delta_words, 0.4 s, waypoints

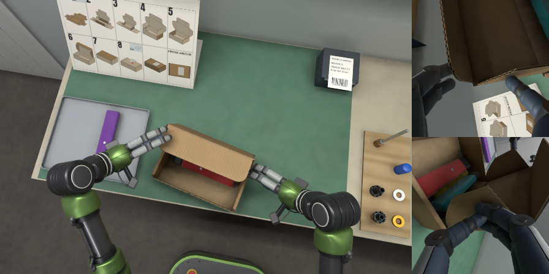R 132 823 121, -72 43 54, -34 -91 26, 0, tips 0 0 143, 12 1 145, -12 4 145. L -107 775 205, 86 16 49, -25 96 13, 66, tips 0 42 145, 12 -41 147, -12 -41 147. Base. Camera 1760, 1 97 26, 100 -1 0

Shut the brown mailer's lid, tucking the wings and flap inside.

R left 2 away 1 tipaway 0t500508496i500492496m500493497 L right 2 near 1 tipaway 0 open 1t500500500i500500500m500500500
